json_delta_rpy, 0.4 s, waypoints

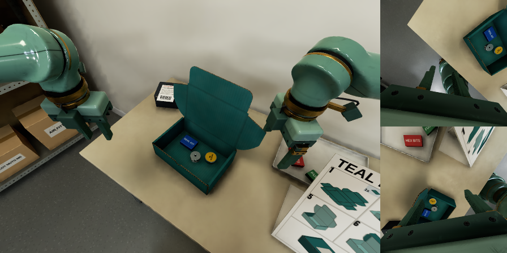R 379 -209 249, 0 0 -100, -100 -3 -1, 98. L 400 228 263, 3 1 -100, -3 -100 -1, 40. Base. Head 0 50. Camera 136 0 608, 64 0 -77, 0 -100 0

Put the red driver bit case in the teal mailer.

{"right": {"position": {"x": 80.5, "y": -120.1, "z": -12.4}, "rotation": {"roll": -0.2, "pitch": 0.2, "yaw": -12.4}}, "left": {"position": {"x": 0.2, "y": -0.1, "z": 0.0}, "rotation": {"roll": 0.1, "pitch": 0.0, "yaw": 0.0}}}
